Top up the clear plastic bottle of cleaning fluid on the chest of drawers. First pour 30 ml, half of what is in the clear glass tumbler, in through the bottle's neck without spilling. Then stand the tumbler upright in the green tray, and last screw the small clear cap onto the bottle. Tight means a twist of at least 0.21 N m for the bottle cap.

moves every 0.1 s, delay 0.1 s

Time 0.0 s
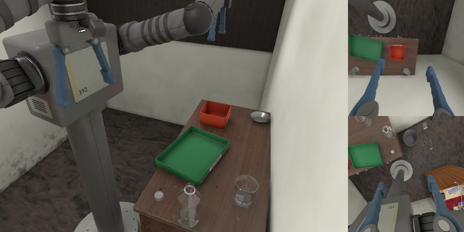C534 R447570376501600501446501416124e404535311 L547576523500600500549500587124e517542451

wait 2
L499500502501500500500
L498501505502500501500
L496502509504500502500
L495503513506500503500
L493503517508501503500
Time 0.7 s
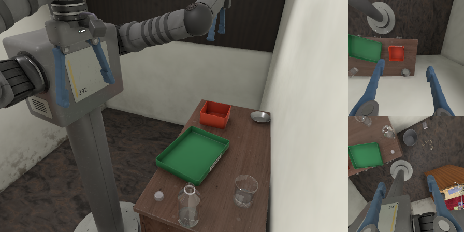C534 R447570376501600501446501416124e404535311 L546576525499600502549499587124e518544452

L491503521509501504500
L489502525511501505500
L487501529513501506500
L485499532515501507500e512531507
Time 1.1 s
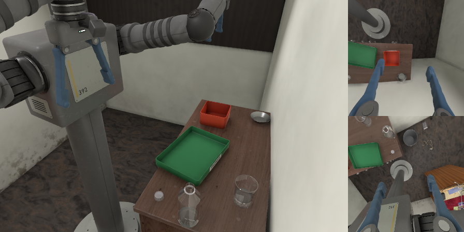C534 R447570376501600501446501416124e404535311 L543577532494599513550492586124e521550453

L482496534517501509500e512535508
L480493536519502510500e512539510
L479489536521502512500e511542510
L478485536523503513500e510545512
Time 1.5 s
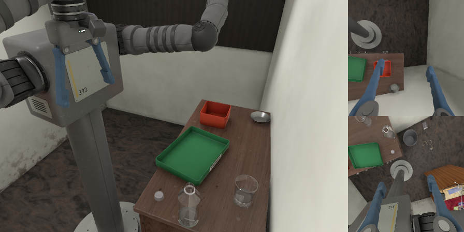C534 R447570376501600501446501416124e404535311 L537575543485594532553480582124e525562456

L478479535525503515500e509548514
L478473533526503516500e507551516
L479467529528504518500e505554519
L480461524529504520500e503557521
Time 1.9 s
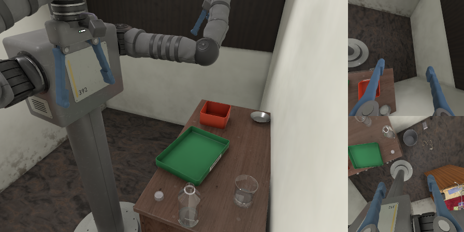C534 R447570376501600501446501416124e404535311 L530568555473577557560467573124e528578461

L483455517531504522500e499560523
L487449509533504524500e496561526
L492444499534505526500e492562529
L498441488536505528500e489563532
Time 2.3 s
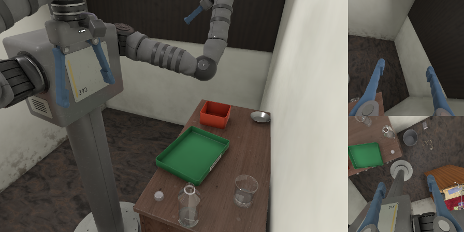C534 R447570376501600501446501416124e404535311 L525555560462549578571461559124e528593467

L505440475537504529500e485563536
L513442462539504531500e480563539
L521447447540504532500e476561542
L528454432541504533500e471559545
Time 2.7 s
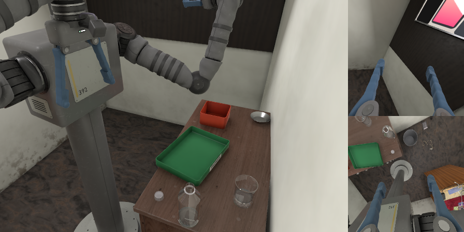C534 R447570376501600501446501416124e404535311 L526534551460493591588468536124e521618481

L535465418543503534500e467556549
L541479404545502535500e463552554
L547497390548501536500e460546561
L550520378550500536500e458539568
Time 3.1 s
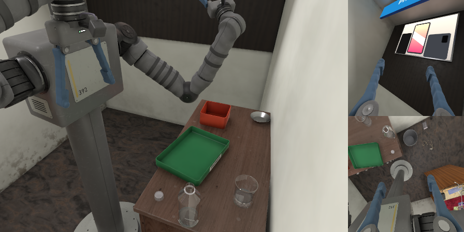C534 R447570376501600501446501416124e404535311 L536523528474445579596487523124e513632492

L551547366554498537500e457529576
L548579354561496537500e457518583
L537610344568493534500e462505584
L518632339574490527500e472493575
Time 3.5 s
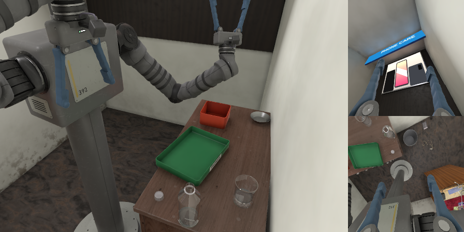C534 R447570376501600501446501416124e404535311 L552535486506406532596515525124e500643515

L495634342575488515500e486485556
L474619354572488502500e500483534
L461595370565490490500e512484514
L455575386557492482500e519485501
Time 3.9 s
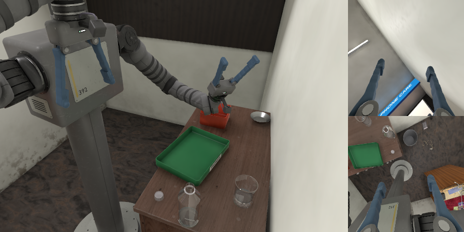C534 R447570376501600501446501416124e404535311 L554576434529415457588506548124e493641534

L454562401551494475500e524485492
L454556414547495471500e526484488
L457554426545497468500
L460555437543497466500
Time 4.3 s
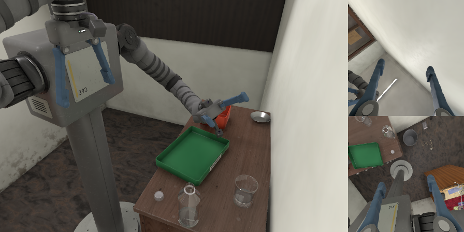C534 R447570376501600501446501416124e404535311 L537602396517453414576450543124e500637530

L465556449541498464500
L470556460538499463500
L477555470537500462500e527479484
L484553479535500461500
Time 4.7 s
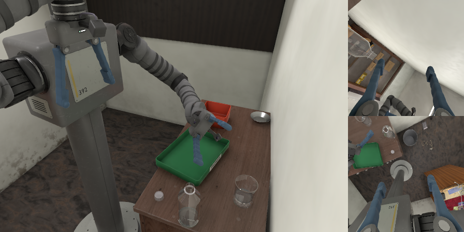C534 R447570376501600501446501416124e404535311 L526619380509486401551415517124e506634526

L489551488534501461500
L495548495532501462500
L501543502531502463500e520480486
L506539507529502464500e518482487
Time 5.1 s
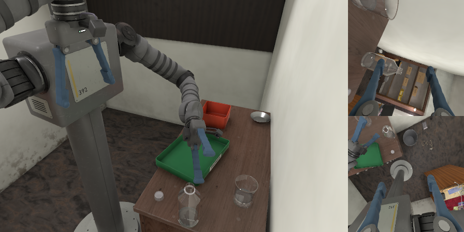C534 R447570376501600501446501416124e404535311 L521636375510520403508402480124e513628521

L510533511528502465500
L514528514526502466500
L517522516525502467500
L519517517523502469500
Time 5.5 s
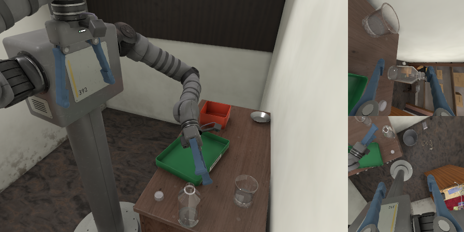C534 R447570376501600501446501416124e404535311 L525649378524545414465422449124e519621516

L519512517522501471500
L520508518520501473500
L520504517519501475500e510486491
L519501517517501477500e509486492
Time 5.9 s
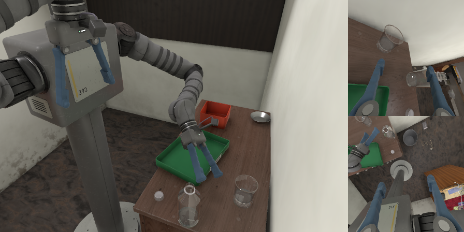C534 R447570376501600501446501416124e404535311 L531653384540554426442452434124e522616514

L518499516516501479500e509487492
L516497514514501481500e507489493
L515496513512500483500e506491494
L512496511511500486500
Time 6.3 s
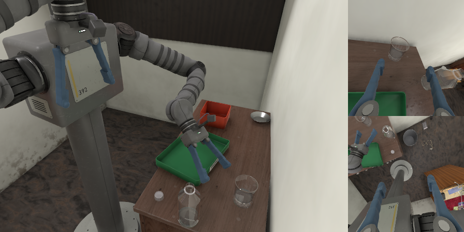C534 R447570376501600501446501416124e404535311 L537652389552555435433480429124e525612512

L510495510509500488500
L508496508507500491500
L507497506505500493500
L505498504504500495500
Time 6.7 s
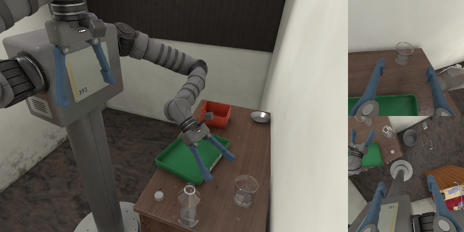C534 R447570376501600501446501416124e404535311 L540651392559554440431495428124e526611511

hold
hold
hold
L504504497500500500479
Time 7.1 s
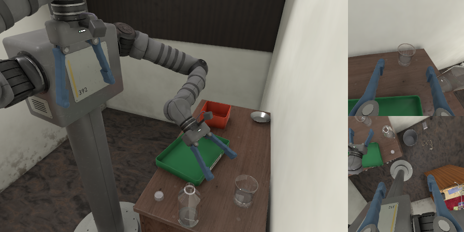C534 R447570376501600501446501416124e404535311 L541650393561553442431501428124e526610510

L508509492
L517517485500499500500
L523524479
L528528476
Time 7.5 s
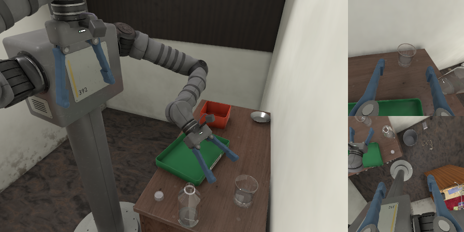C534 R447570376501600501446501416124e404535311 L543653391562553442431501427115e526611509

L530530475
L527526477
L524522479499500500500
L520516483
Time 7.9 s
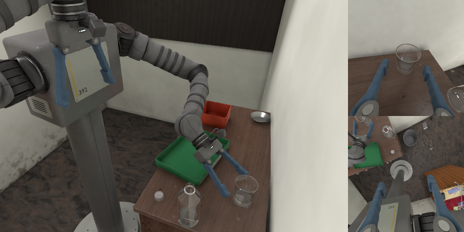C534 R447570376501600501446501416124e404535311 L553662383562553443432501427103e526613501

L517512485
L512508489
L509505492
L505503496
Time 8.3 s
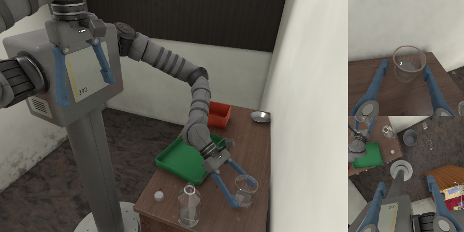C534 R447570376501600501446501416124e404535311 L559667377562553442432500427103e525614495

hold
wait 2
L500500500500500500460
L500500500500500500460
L500500500500500500460
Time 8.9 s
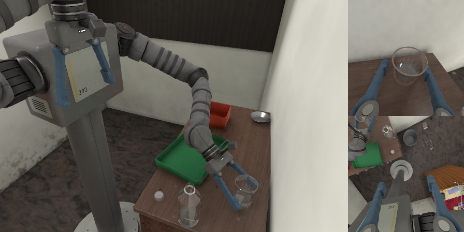C534 R447570376501600501446501416124e404535311 L560668376562553442432500427103e525614495

hold
L500500500500500500460
L500500500500500500460
L500500500500500500490
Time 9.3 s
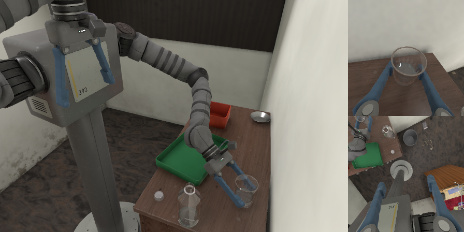C534 R447570376501600501446501416124e404535311 L560668376562553442432500427065e525614495

L500500500500500500490
L500500500500500500490
hold
hold
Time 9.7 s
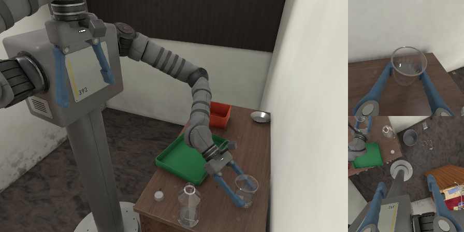C534 R447570376501600501446501416124e404535311 L560668376562553442432500427065e525614495

hold
hold
hold
hold
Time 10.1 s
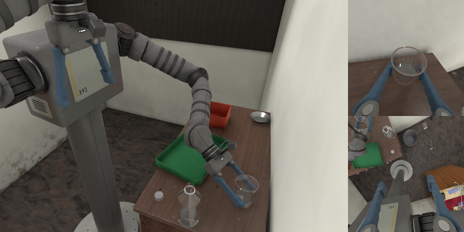C534 R447570376501600501446501416124e404535311 L560668376562553442432500427065e525614495

hold
L499495501
L499488501
L497478500500501500500
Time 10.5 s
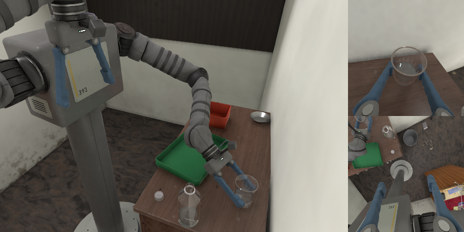C534 R447570376501600501446501416124e404535311 L560667376562553442432500427065e525614495

L495469499501502500500e509482502
L487464500502505499500e510477505
L477463501503509498500
L463469502505514497500
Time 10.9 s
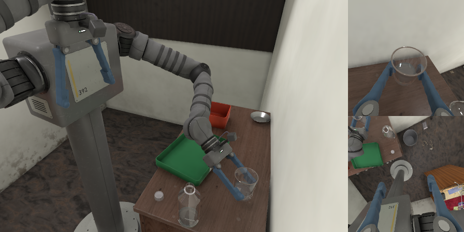C534 R447570376501600501446501416124e404535311 L556656376560553440428502430065e528607497

L452476502506517497500
L446482503508519496500
L446483503509519494500
L454484502511516492500
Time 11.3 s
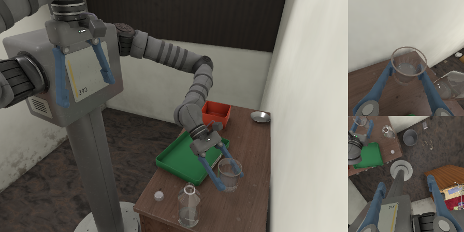C534 R447570376501600501446501416124e404535311 L540649377550556433416511447065e531601500

L464483500512512490500
L475482496515507488500
L484481494516504486500
L489482493517501485500
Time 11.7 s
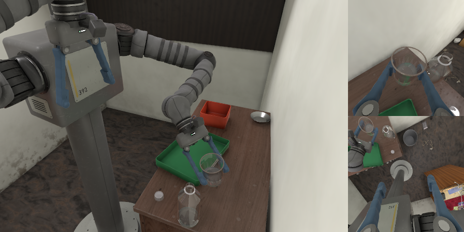C534 R447570376501600501446501416124e404535311 L530643377550559437414529459065e532595493

L492483493518500484500
L493485493518500483500
L494487493517500483500
L494490494516500484500
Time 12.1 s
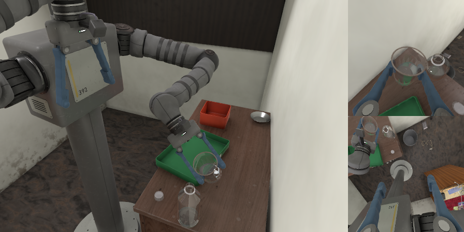C534 R447570376501600501446501416124e404535311 L527638375561560448421552468065e532589479

L495491494515499485500
L495493494515499486500
L495494495514499487500
L496496496512500489500
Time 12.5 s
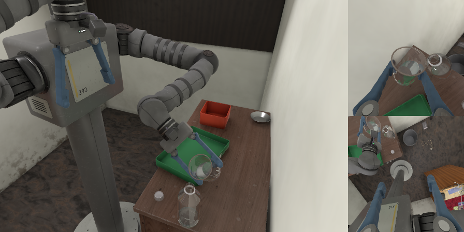C534 R447570376501600501446501416124e404535311 L525636373571557459432570478065e529586466

L497496496510500491500
L498497497507500493500
L498497498505500495500
hold
